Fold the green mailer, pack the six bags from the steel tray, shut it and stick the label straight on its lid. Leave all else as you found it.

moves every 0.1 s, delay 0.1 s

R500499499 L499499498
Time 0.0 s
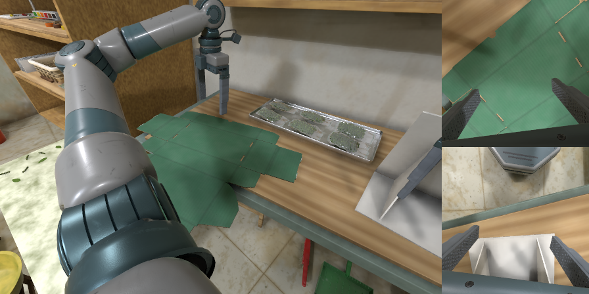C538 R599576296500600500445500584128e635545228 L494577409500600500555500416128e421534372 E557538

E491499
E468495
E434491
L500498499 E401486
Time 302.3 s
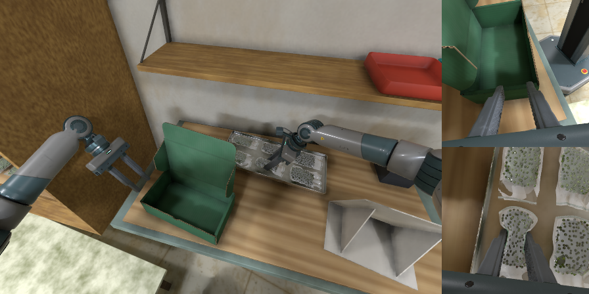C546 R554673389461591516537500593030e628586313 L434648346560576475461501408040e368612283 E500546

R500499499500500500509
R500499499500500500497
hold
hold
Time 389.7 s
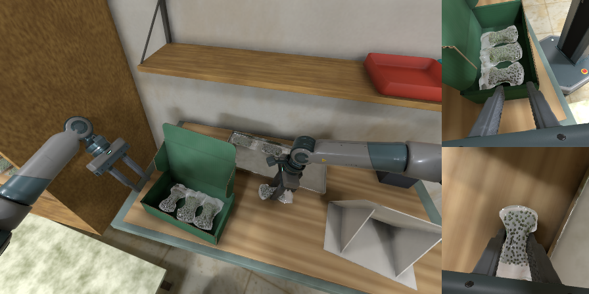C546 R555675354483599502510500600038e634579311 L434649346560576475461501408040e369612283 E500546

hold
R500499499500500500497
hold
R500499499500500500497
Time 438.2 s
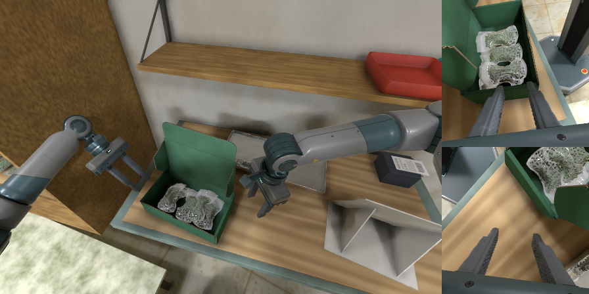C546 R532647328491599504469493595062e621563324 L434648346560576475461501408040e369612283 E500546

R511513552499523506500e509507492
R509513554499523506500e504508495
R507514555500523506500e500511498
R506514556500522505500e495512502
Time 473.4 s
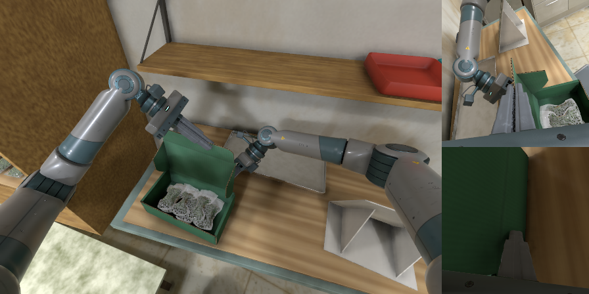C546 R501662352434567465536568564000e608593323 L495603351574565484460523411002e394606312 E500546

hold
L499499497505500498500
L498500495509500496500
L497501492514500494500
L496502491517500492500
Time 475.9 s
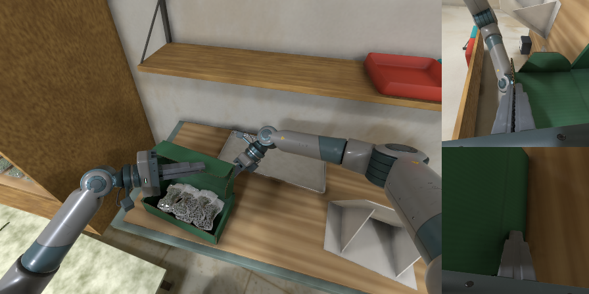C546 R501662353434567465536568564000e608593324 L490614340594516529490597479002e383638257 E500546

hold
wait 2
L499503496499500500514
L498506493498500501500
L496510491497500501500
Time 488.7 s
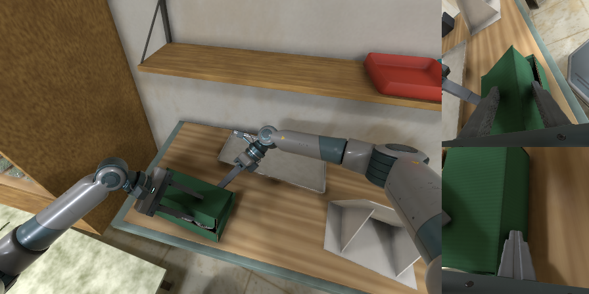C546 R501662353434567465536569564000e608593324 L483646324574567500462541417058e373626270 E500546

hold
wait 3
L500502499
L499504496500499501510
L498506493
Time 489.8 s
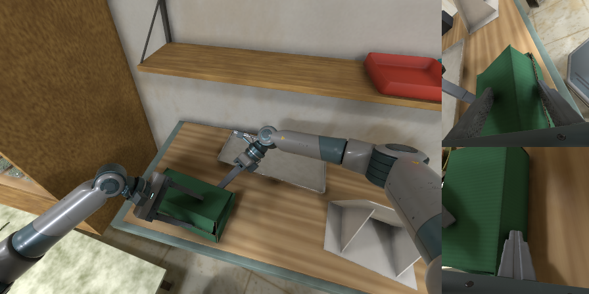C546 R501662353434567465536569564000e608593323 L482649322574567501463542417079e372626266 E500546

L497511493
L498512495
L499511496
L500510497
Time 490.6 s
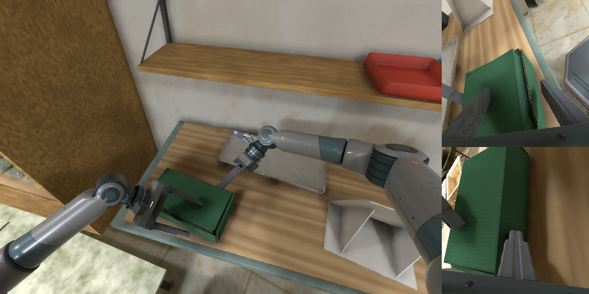C546 R501662353434567465536569564000e608593324 L481656319574567501463541417090e371627261 E500546

hold
L500502500
hold
hold
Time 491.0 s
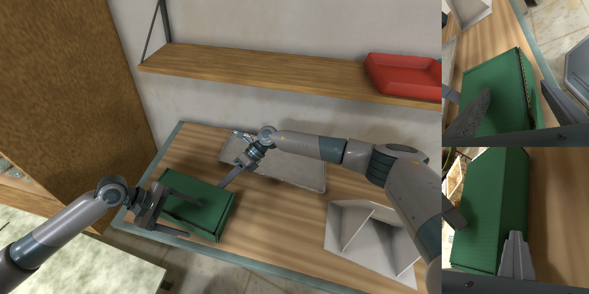C546 R501662353434567465536568564000e608593324 L481657319574567501463541417090e371627261 E500546

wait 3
L502500501
L503499504500500501488
L504499505
L503499505500500501488
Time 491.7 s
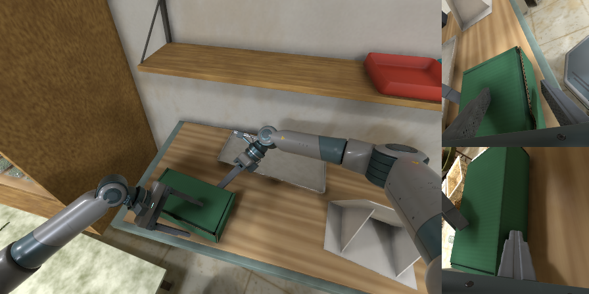C546 R501662353434567465536568564000e608593324 L482657320574568501463541417078e372627262 E500546

L503499504500500500500
L502500504
hold
hold
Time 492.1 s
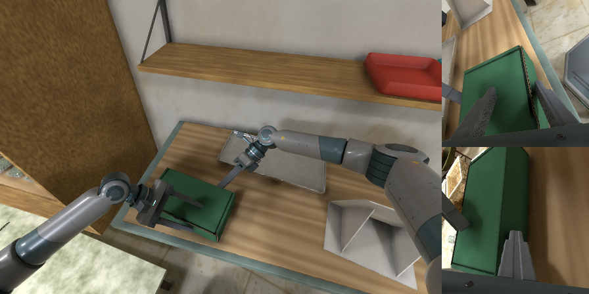C546 R501662353434567465536568564000e608593324 L482657321573568500462540417069e373628264 E500546

hold
L501500501501500500495
hold
hold
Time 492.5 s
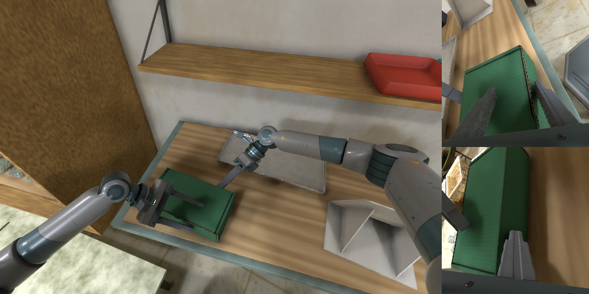C546 R501662353434567465536568564000e608593324 L482657321573568500462540417065e373628264 E500546

hold
hold
hold
R502494501 L499498498501499500518
R504488505500501500500 L498497494
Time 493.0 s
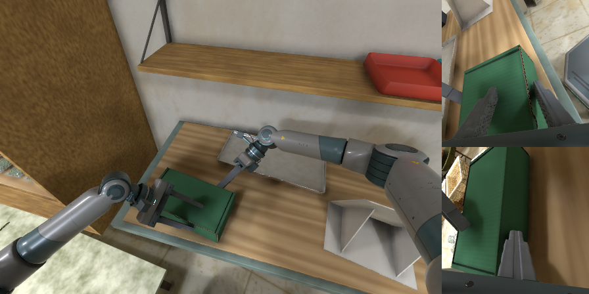C546 R501662353434567465536568564000e608593324 L482657321573568500462540417065e373628264 E500546

R510477511499505502500 L498493493
R514470516498509503500 L499489495500500500500
R517469518496514505500 L500482498
R517473517495517506500 L500475500
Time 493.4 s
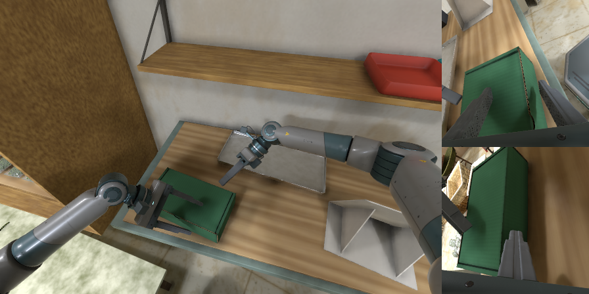C546 R504655357431565469538570560000e613589322 L482655320574568501463541417083e371626263 E500546

R517478515494519507500 L498469501500500501500
R516480515494520508530 L494467502500500502460
R516482514494520508500 L487469504499499503460
R516482514494521508500 L480474508498499504460e492484515
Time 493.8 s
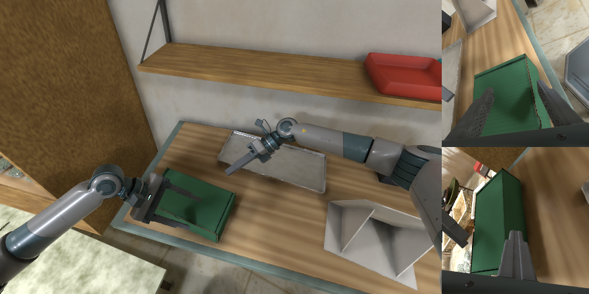C546 R509649362422559479544576548007e620589318 L481647320573569501463540417062e370624267 E500546

R516483513494521508500 L474480510497498506460
R517481514494520508500 L471484511497498507469
R517481514494520507500 L469486512497498508500
R517481514494520507500 L468488513497498508500
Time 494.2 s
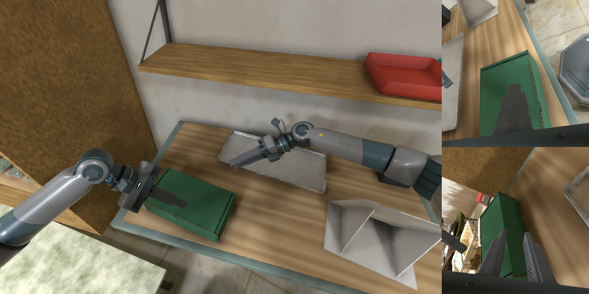C546 R515642367413549497546583530030e632589308 L472639324568574500462535414000e365616272 E500546

R517481513494520507500 L468489513497498508500
R517482513494520508500 L468489513498498508500
R515484511495517507500 L473491511498498507500
R512488509496514505500 L479493509498499506500
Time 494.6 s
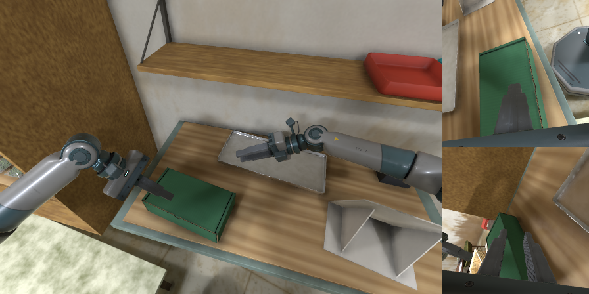C546 R520636372411543514544589513030e639588302 L461635329561579499461529413000e361609275 E500546

R507492505498508503500 L488496506
hold
L498499500
hold
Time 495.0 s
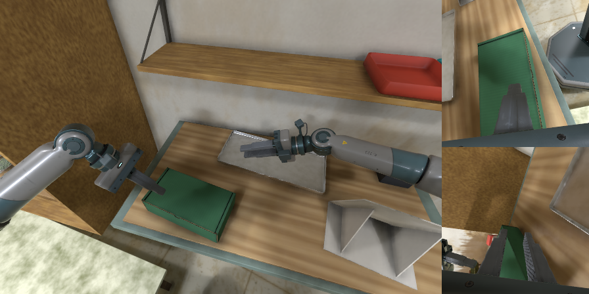C546 R523634374411540521542590506030e640587300 L457634331558582498461526412000e361607276 E500546

hold
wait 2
R499499499
hold
hold
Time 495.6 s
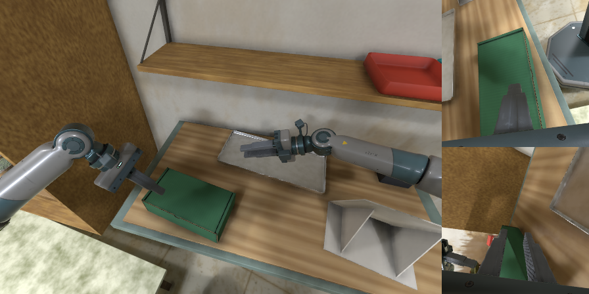C546 R523634374411540521542590506030e640587300 L457634331557582498460526412000e361607276 E500546

hold
hold
B499495500
B498486500
B496476500
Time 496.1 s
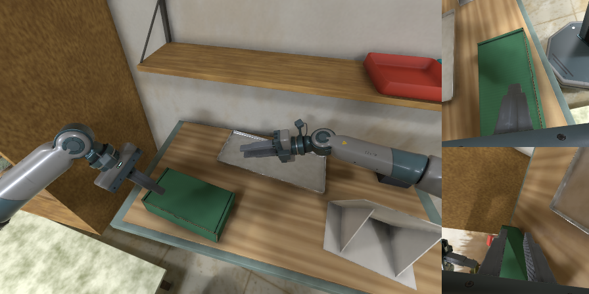C546 R523634374411540521542590506030e641587300 L457634331558582498461526412000e361607276 E500546

B495466500
B493457500
B492450501
B491444501
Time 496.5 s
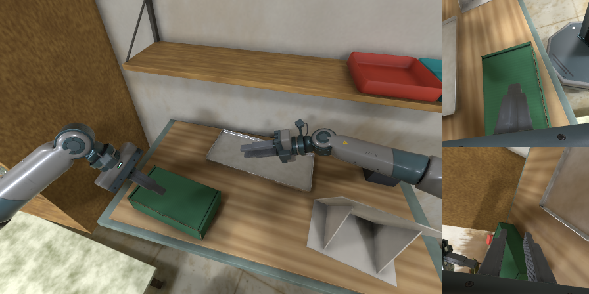C546 R523634374411540521542590506030e641587300 L457634331558582498460526412000e361607276 E500546

L500499499 B490438501
B489434500
B489431500
B489430500
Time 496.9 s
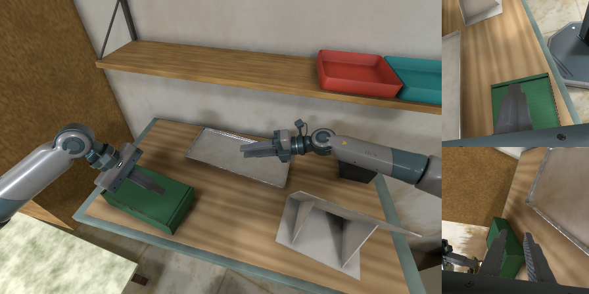C546 R523634374411540521542590506030e637587301 L457634331558582498461526412000e357607276 E500546

B489431501
B489434501
B490437501
B491442500
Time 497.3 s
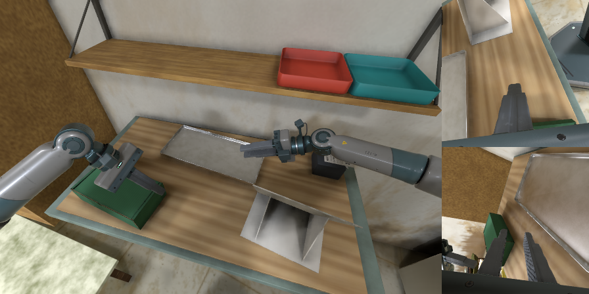C546 R522634374411540521542591506030e636587301 L456634331557582498460526412000e357607277 E500546

B492448500
B492456500
B494464501
B496473500
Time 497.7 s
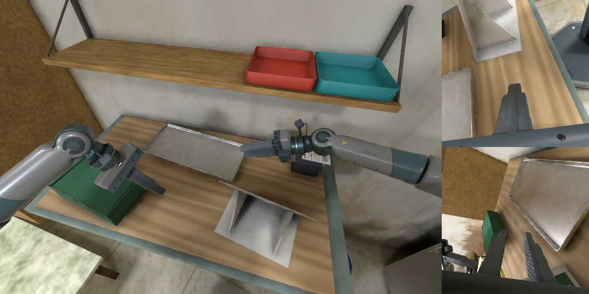C546 R522634374411540521542591506030e639587300 L456634331557582498460526412000e359607276 E500546

B497483500
hold
hold
hold
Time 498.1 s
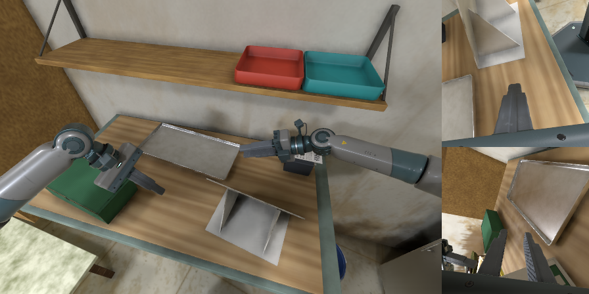C546 R522634374411540521542591506030e639587301 L456634331557582498460526412000e359607276 E500546

hold
hold
hold
R511499499500501501500
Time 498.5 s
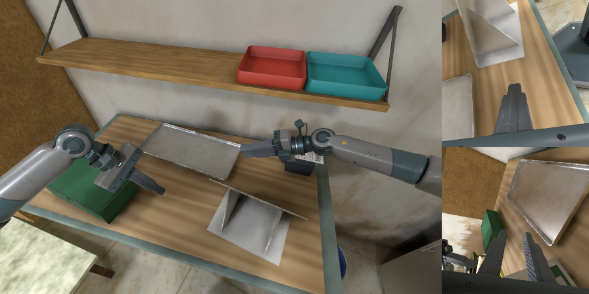C546 R522634374411540521542590506030e640587300 L457634331557582498460526412000e361607276 E500546

R521499499500503501500
R537499500500505501500
R550498500500506502500
R558498501500507503500
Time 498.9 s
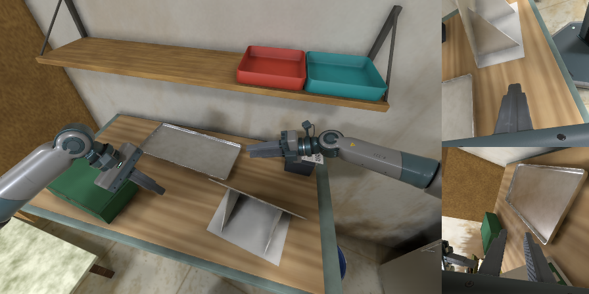C546 R533634375411539525541591504030e646587294 L457634331558582498460526412000e361607276 E500546

R562498502501507503500
R562499502501508503500
R562499502501508503500
R562500501500508503500
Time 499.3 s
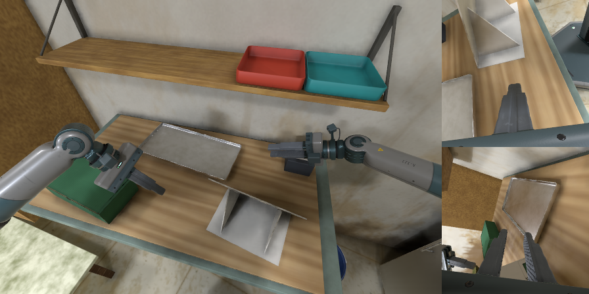C546 R551634376413536532539592502030e651587285 L457634331557582498460526412000e360607276 E500546

R562499500500508503500
R562499500500507503500
R561499500500507503500
R561499501501508503500
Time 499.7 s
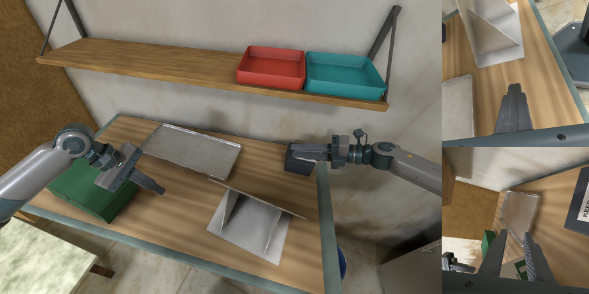C546 R571634376415533540536593498030e657586274 L457634331557582498460526412000e360607276 E500546

R561499501501508502500
R561499501501508502500
R562500501500508503500
R562501501500508503500e505495489
